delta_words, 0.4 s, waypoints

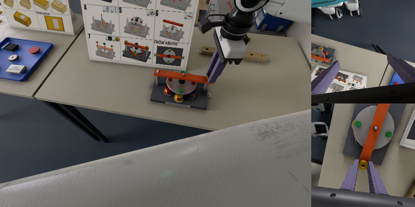R 201 392 341, 1 100 0, 2 0 100, 24. L -262 26 207, 0 100 0, -97 0 -24, 128. Base. Head -14 60. Camera 509, 0 87 50, 100 0 0

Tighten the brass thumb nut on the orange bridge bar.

R up 3 near 1 tipaway 0 open 18 L near 1 B500500500
